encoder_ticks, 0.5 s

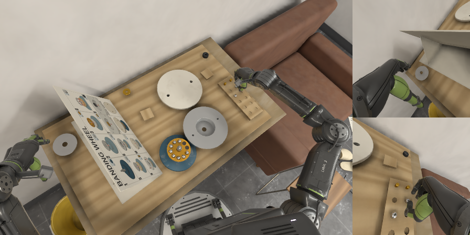R joints 110 46 -109 77 81 -60 42, 636 -301 46, 1 -1 -100, 100 -10 1, 11, tips 18 29 106, 17 65 108, 6 44 74, -10 40 66, -22 40 59. L joints 121 74 -78 73 90 -95 -5, 450 522 220, 0 -1 -100, -100 9 0, 96, tips 15 12 123, 21 -106 124, 4 -106 125, -13 -107 122, -28 -104 102. Torso joints 256. Base. Camera 201 222 904, 37 -19 -91, -30 -95 8
3304,2566,809,2928,2965,1371,2522,11,18,29,106,17,65,108,6,44,74,-10,40,66,-22,40,59,3424,2895,1156,2882,3074,967,1994,96,15,12,123,21,-106,124,4,-106,125,-13,-107,122,-28,-104,102,256,0,0,2048

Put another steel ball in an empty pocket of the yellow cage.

3283,2576,804,2947,2941,1391,2544,11,18,29,106,17,65,108,6,44,74,-10,41,65,-21,40,59,3424,2895,1156,2882,3074,967,1994,96,15,12,123,21,-106,124,4,-106,125,-13,-107,122,-28,-104,102,256,0,0,2048
